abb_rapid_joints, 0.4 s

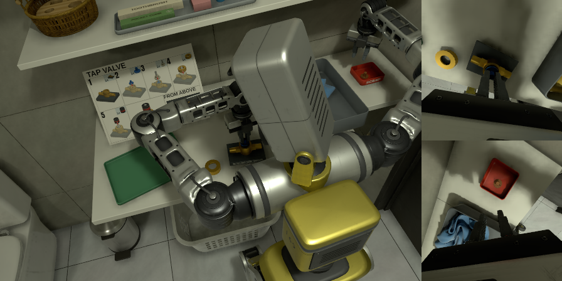R joints 101 63 -90 68 -95 93 -122, 510 -495 151, 14 -10 -99, -80 -60 -5, 26. L joints 96 23 -92 111 96 -89 88, 360 35 89, 0 0 -100, 0 -100 0, 11. Torso joints 390. Base. Camera -316 257 931, 64 -10 -76, -31 -94 -14
T_ROB_R: MoveAbsJ [101.1,63.5,-90.3,68.4,-95.2,93.3,-122.5], vmax, fine, tool0;
T_ROB_R: g_MoveTo 26.0;
T_ROB_L: MoveAbsJ [96.3,23.2,-91.9,111.2,95.6,-88.6,87.7], vmax, fine, tool0;
T_ROB_L: g_MoveTo 11.0;
Set_torso [390.2];
Set_base [0.0,0.0,0.0];

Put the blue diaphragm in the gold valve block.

T_ROB_L: MoveAbsJ [95.4,23.2,-92.6,111.3,94.5,-88.0,87.8], vmax, fine, tool0;
T_ROB_L: g_MoveTo 7.1;
Set_base [-0.2,0.0,0.0];
